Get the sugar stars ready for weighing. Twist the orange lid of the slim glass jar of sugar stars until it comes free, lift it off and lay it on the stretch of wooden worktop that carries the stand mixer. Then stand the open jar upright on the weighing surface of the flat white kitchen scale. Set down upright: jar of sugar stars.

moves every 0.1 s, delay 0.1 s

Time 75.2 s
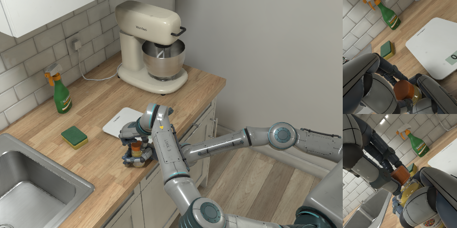C541 R457721446418509443442491581000t518544616i521553620m504543616r488554620l472558608e593701453 L466709452500600500584500446028t516478622i527434623m506434623r493471564l483469557e515674356

R501503501 L500500499
R501503502
R501504502t501528484l503493498 Lt506450471
R501505502
R501506501
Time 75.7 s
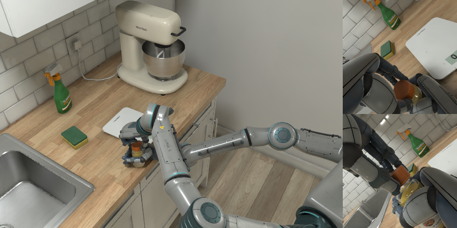C541 R457721446418509443442490581000t518544616i521553620m505543616r488554620l473557607e593701453 L466709452500600500584500446028t516478622i528435623m506434623r493471564l483469557e515674356

R501507501t500528484l501498500 Lt506451473i491531489
R500508502
hold
Rt500527485l501493498 Lt506450471
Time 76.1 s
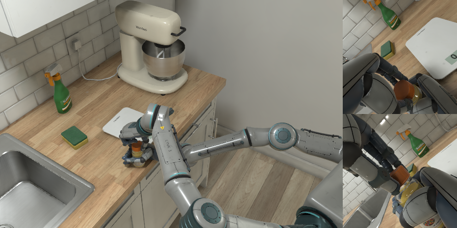C541 R457721446418510443443490581000t518544616i521553620m505543616r488554620l474559608e593701452 L466709452500600500584500446029t516478622i527435623m506434623r493471564l483469557e515674356

hold
R501508502
Rl501499500
Lt506451473m498528485
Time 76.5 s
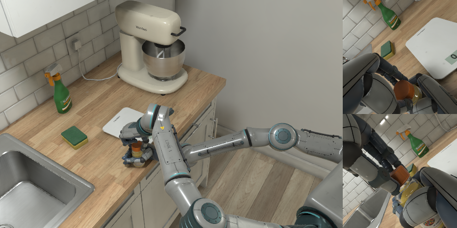C541 R457721446418510444443490581000t518544616i522553620m505543616r488554620l475555607e593701452 L466709452500600500584500446029t516478622i527435623m506434623r493471564l483469557e515675356

Rt500526486l500498499 L497500500500496500500
R501509502l501494499 L497500500500489500500
R501510502 L497500500500487500500
Rt499526487l500497499
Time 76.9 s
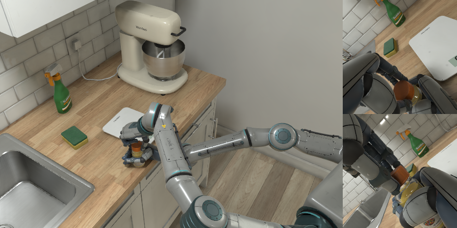C541 R457721446418510443443490581000t518543617i522553620m505543616r488554620l474558607e593701452 L466709452500600500590500456029t513478622i527436623m507434623r493471564l483469557e516673358

Rt505533478l499498500
Lt511450473
Rl499500500
R501510502l500496499 L497500499500495500500
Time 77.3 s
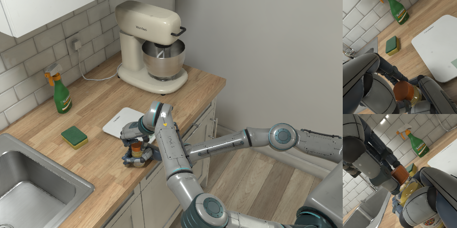C541 R457722446418510443442490581000t519545616i522554621m505543616r488554620l473560608e593701452 L466709452500600500591500458028t513479622i527436623m507434623r493471564l483469557e516672358

R501511502 L497501498500487500500
L497501498499486500500t512450473i492530488
R500511503497500500500t503531479l499500500 L496501499e501500505
Lt515450472i492530488
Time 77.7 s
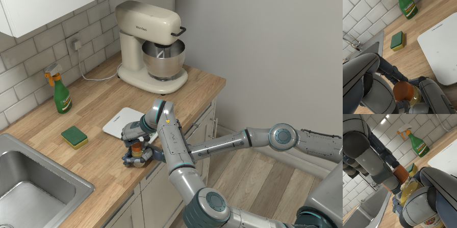C541 R457722446418510443442490581000t519545615i522554621m505542616r488554620l474558607e592702452 L466709452500600500595500470028t510478622i527436623m508433624r493471564l483469557e517671361

hold
Lt516450472m497530484
R501511503 L496501498500494500500
L496501498500487500500
